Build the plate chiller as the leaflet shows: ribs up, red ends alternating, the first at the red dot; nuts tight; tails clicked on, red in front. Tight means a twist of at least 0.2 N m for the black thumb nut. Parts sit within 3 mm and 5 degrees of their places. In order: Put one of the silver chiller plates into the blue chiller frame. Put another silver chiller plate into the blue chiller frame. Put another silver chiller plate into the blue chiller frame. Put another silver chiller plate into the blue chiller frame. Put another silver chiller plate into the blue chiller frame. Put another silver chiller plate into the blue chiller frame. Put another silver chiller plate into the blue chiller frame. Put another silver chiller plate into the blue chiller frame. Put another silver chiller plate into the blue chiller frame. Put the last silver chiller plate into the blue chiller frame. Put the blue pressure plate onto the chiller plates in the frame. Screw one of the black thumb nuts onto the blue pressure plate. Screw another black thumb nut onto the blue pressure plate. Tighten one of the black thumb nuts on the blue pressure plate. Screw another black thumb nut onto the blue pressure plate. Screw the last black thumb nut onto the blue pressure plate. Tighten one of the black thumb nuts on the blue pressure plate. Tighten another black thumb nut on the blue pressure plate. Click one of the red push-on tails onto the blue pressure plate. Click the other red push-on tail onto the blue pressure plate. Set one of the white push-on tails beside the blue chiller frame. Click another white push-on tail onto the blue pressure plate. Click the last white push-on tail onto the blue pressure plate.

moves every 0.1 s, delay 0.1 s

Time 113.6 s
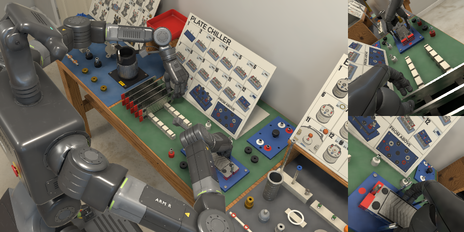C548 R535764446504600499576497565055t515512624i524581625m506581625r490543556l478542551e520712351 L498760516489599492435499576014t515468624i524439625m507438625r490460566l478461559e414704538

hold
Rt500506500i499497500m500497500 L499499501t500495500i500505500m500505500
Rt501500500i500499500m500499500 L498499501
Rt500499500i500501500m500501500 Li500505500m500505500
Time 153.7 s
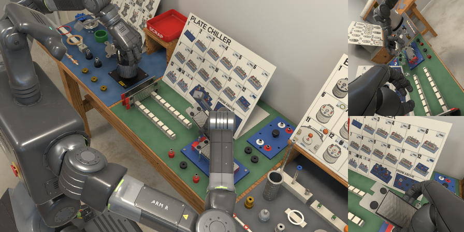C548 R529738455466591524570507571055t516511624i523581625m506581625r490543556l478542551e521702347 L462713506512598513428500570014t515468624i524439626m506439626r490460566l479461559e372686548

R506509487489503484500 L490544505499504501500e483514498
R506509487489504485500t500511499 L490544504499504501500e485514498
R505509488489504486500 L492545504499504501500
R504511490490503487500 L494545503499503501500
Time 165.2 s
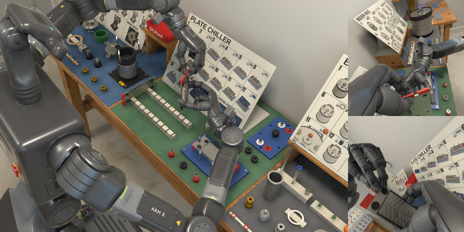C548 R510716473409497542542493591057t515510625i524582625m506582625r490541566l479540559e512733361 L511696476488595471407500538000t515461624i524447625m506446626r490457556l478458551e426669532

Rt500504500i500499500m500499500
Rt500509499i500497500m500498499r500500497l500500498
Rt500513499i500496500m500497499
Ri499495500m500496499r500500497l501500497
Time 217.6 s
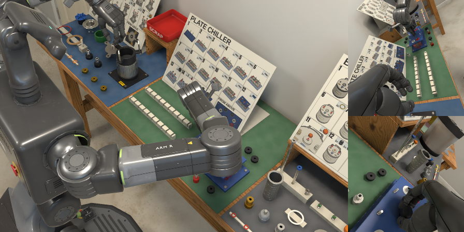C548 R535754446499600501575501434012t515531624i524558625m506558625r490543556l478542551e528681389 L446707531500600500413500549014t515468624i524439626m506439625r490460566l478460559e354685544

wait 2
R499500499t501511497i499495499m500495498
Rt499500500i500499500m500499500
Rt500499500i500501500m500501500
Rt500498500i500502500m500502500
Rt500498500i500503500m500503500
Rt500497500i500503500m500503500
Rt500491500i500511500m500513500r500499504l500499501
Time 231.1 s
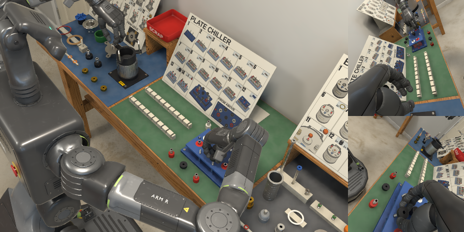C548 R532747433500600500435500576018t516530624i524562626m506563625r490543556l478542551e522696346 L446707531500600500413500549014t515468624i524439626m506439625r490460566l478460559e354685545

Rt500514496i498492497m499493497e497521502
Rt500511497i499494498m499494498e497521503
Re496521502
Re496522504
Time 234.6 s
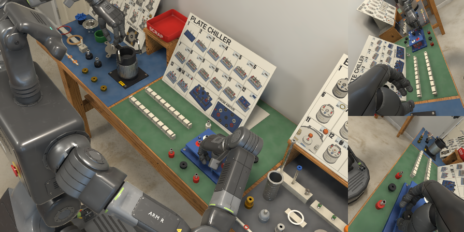C548 R528752430500600500435500576022t515528624i524564625m505565626r490543556l478542551e515719345 L446707531500600500413500549014t515468624i524439626m506439625r490460566l478460559e354685545

R517499502t500497500i500504500m500503500
R525499518m500500499
R515499526m499495498
R497499522m499495498
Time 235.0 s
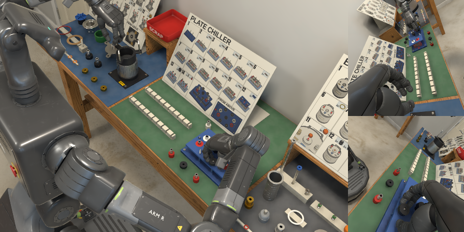C548 R534752434499600500435499576029t515525624i525570626m505569625r490543556l478542551e517720353 L445707531500600500413500549014t515468624i524439626m506439625r490460566l478460559e354685545

R479500504m500499500
R473500484m500501500r500499502l500499501
R486500474t504502500
R504499477t508507499
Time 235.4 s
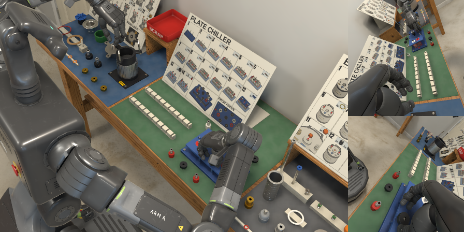C548 R528753431500600500435500576031t513522625i524568625m505568625r490542557l478541551e515720347 L446707531500600500413500549014t515468624i524439626m506439625r490460566l478460559e354685545

R522499497t502503499r500500502l501500501
R526500516t500501500m501500500r500500503l501499505
R514500525
R495500521m500496500
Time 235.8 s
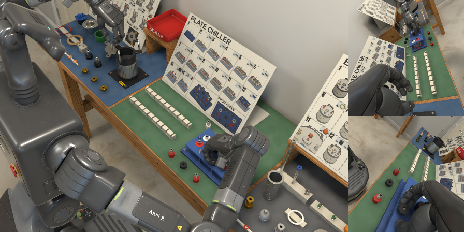C548 R535753435499600500435499576030t515525624i525570626m506569625r490542560l479540555e517720353 L446707531500600500413500549014t515468624i524439626m506439625r490460566l478460559e354685545

R477500502m500499500r500500502
R471500483l500500501
R485499474
R504499478t507508499r500499501
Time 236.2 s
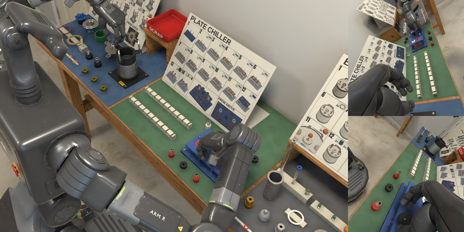C548 R527753431500600500435500576031t514523625i524568625m506568625r490542562l478539557e515720347 L446707531500600500413500549014t515468624i524439626m506439625r490460566l478460559e354685545

R524499497t502503500r500499501l501500501
R527501515r500500502
R514500525r500500502l501500501
R494500521t499500500m500496499l500500501e504501514
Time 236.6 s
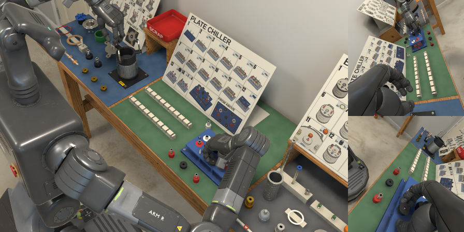C548 R535753435499600500435499576029t516525625i525570626m506569625r490542564l479539558e517721353 L446707531500600500413500549014t515468624i524439626m506439625r490460566l478460559e354685545

R477499502i499498500m500499500r500499501
R473498482
R486499474t505503500r500499501
R505498478t507508499
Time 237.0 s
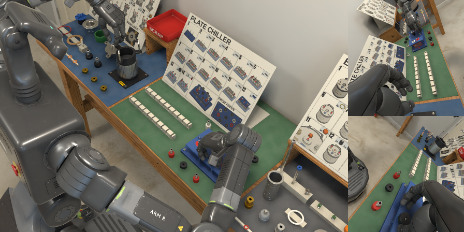C548 R527753431500600500435500576030t513523625i524568626m506568625r490541565l478539559e515719346 L446707531500600500413500549014t515468624i524439626m506439625r490460566l478460559e354685545

R522499497t502503500
R527500515t500501500l500500501
R514500525
R495499522
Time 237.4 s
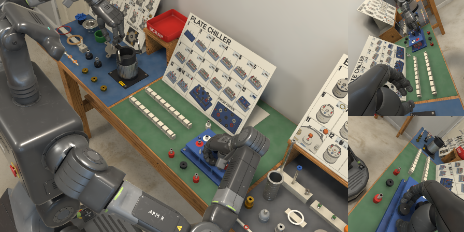C548 R535753434499600500435499576029t515526625i524570626m506569626r490540566l478539559e517720353 L445707531500600500413500549014t515468624i524439626m506439625r490460566l478460559e354685545

R476498503
R471498482l501500500
R484499473
R504499477t508509499
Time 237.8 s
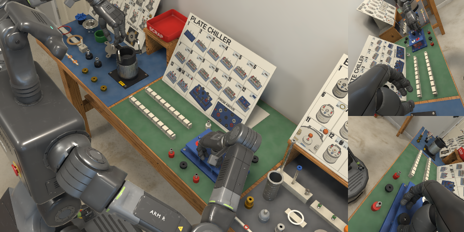C548 R527753431500600500435500576030t513523625i524568626m506568625r490540566l479539559e515720346 L446707531500600500413500549014t515468624i524439626m506439625r490460566l478460559e354685545

R523499497t502503500
R528501516
R515500526t499499500
R495500521
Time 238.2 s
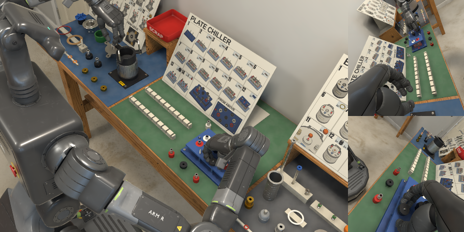C548 R535753435499600500435499576029t516526625i524570626m506569626r490540566l479539559e517721353 L446707531500600500413500549014t515468624i524439626m506439625r490460566l478460559e354685545

R477499502
R471499483
R484499474
R503498479t507509500
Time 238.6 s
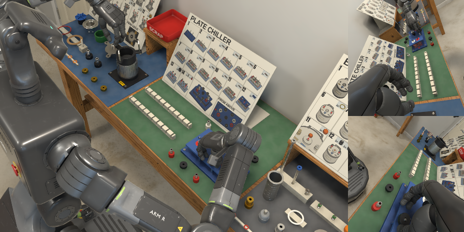C548 R527753431500600500435500576031t513522625i524568626m506568625r490540566l479539559e514720347 L446707531500600500413500549014t515468624i524439626m506439625r490460566l478460559e354685545

R522498498t502504500
R527499517t501501500
R514500526e510502527
R495499521
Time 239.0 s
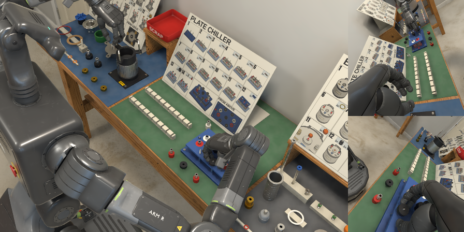C548 R534753435499600500435499576028t515526625i524569626m506569626r490540566l479539559e517721353 L446707531500600500413500549014t515468624i524439626m506439625r490460566l478460559e354685545

R478499501
R474498481
R486499471
R504499476t507508499
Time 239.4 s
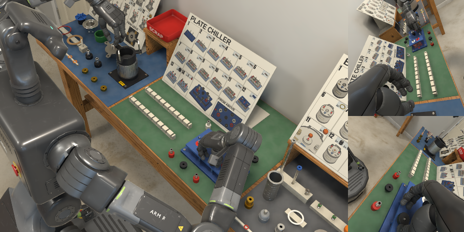C548 R527753431500600500435500576030t514523625i524568626m506568625r490540566l479539559e515720346 L446707531500600500413500549014t515468624i524439626m506439625r490460566l478460559e354685545

R522499497t502503500
R526500517t500501500
R514500525
R495500520m499495498
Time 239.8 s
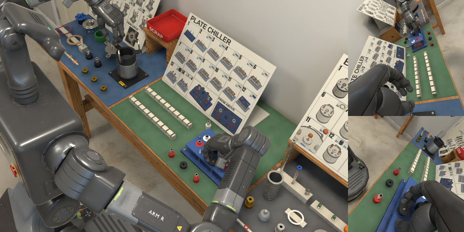C548 R534753434499600500435499576029t516526625i524570626m506569626r490540566l479539559e517720353 L445707531500600500413500549014t515468624i524439626m506439625r490460566l478460559e354685545

R478500502t499499500m500499500
R474499483
R487498474t504503500
R505498478t506507499
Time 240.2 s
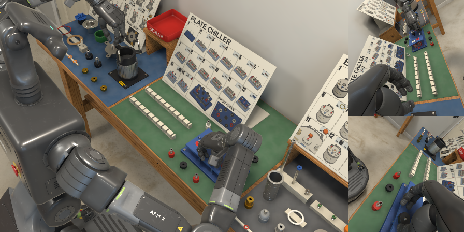C548 R527753431500600500435500576030t514523625i524568626m506568626r490540566l479539559e515720347 L446707531500600500413500549014t515468624i524439626m506439625r490460566l478460559e354685545

R523499497t502503500
R527501517t500501500
R515501526
R495501521m499495498
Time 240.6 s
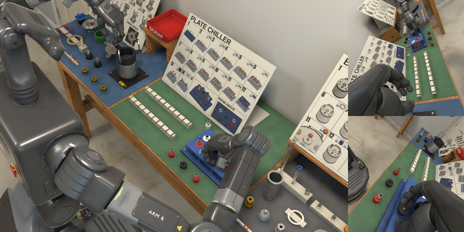C548 R535753434499600500435499576029t515526625i524571626m506569626r490540566l479539559e517721353 L445707531500600500413500549014t515468624i524439626m506439625r490460566l478460559e354685545

R478500502m500499499
R474499484
R485499480
R500499488t507506499
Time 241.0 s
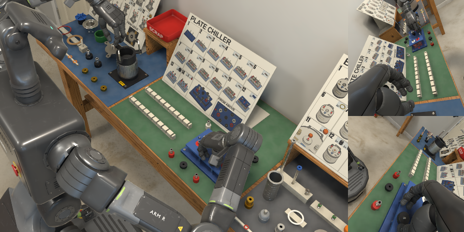C548 R528753432500600500435500576030t513523625i524568626m506568625r490540566l479539559e515721348 L446707531500600500413500549014t515468624i524439626m506439625r490460566l478460559e354685545

R511500500t502503500
R512500508t500501500
R508500507t499500500m500501500
hold
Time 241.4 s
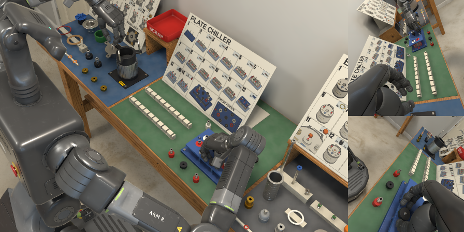C548 R532753433499600500435499576027t515526625i524568626m506568625r490540566l479539559e516721351 L446707531500600500413500549014t515468624i524439626m506439625r490460566l478460559e354685545

hold
hold
hold
hold
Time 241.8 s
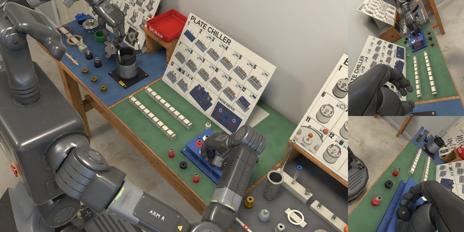C548 R532753433500600500435500576028t515526624i524568626m506569625r490540566l479539559e516721351 L446707531500600500413500549014t515468624i524439626m506439625r490460566l478460559e354685545

R496487501501499499500t500495500i500505500m500504500e503493498
R490477502502496498500
R478476505505491495500i500504500
R466485507508487493500
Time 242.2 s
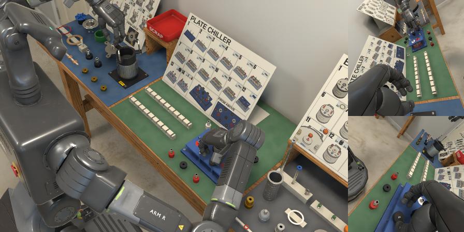C548 R528746435503600504431500572036t515521624i524573626m506572625r490540566l479539559e517719350 L446707531500600500413500549014t515468624i524439626m506439625r490460566l478460559e354685545

R460495509510484493500
R461504509510484493500
R467519508508487494500
R473531506506490495500
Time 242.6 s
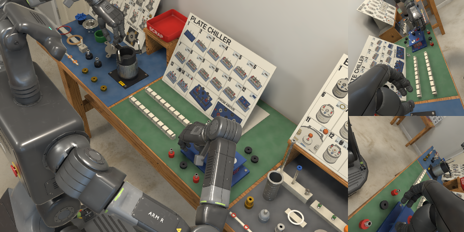C548 R513748439512598518417499556037t515521624i524573626m506573625r490540566l479539559e514722348 L446707531500600500413500549014t515468624i524439626m506439625r490460566l478460559e354685545

R483529504504493497500
R491520502502496499500
R497511500
R499505499
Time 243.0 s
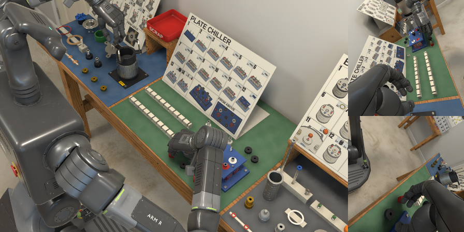C548 R508758440513597522413500550037t515521624i524573626m506573625r490540566l479539559e512726347 L446707531500600500413500549014t515468624i524439626m506439625r490460566l478460559e354685545

R500501499
hold
hold
R500507499
R501515499500499500500
